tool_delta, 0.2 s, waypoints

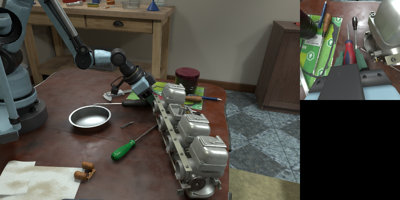R 40 388 684, 61 79 6, 10 0 -100, 35. Camera 424, 1 48 88, 100 -3 0

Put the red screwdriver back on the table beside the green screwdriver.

R484500508500496500496
